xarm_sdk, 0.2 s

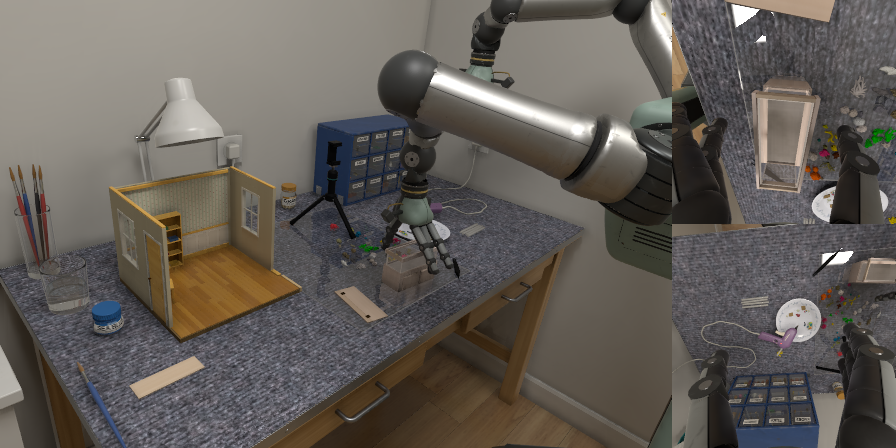R 565 -146 336, 0 0 -100, 0 100 0, 126, tips 0 -75 145, 23 74 147, 0 74 147, -23 74 147. L 485 166 75, -6 0 -100, 99 -11 -6, 126, tips 0 73 146, 23 -102 129, 0 -74 147, -23 -102 129. Camera -62 988 573, 63 -66 -41, -70 -71 8
right.set_servo_cartesian([565.4, -145.7, 335.6, -179.9, -0.1, 180.0])
right.set_gripper_position(850)
right.move_thumb(0.0, -75.3, 145.1)
right.move_index(23.0, 73.6, 146.7)
right.move_middle(0.0, 73.6, 146.7)
right.move_ring(-23.0, 73.6, 146.7)
left.set_servo_cartesian([485.2, 165.5, 74.9, -176.7, 0.5, 83.5])
left.set_gripper_position(850)
left.move_thumb(0.0, 73.4, 146.0)
left.move_index(23.0, -102.2, 129.4)
left.move_middle(0.0, -73.9, 147.0)
left.move_ring(-23.0, -102.4, 129.4)

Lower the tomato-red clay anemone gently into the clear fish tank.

right.set_servo_cartesian([565.3, -145.5, 335.6, -179.9, -0.1, 180.0])
left.set_servo_cartesian([484.8, 165.6, 79.0, -176.7, 0.5, 83.5])
left.move_thumb(0.0, 76.2, 145.2)
left.move_index(23.0, -103.1, 128.6)
left.move_middle(0.0, -74.2, 147.0)
left.move_ring(-23.0, -102.5, 128.6)
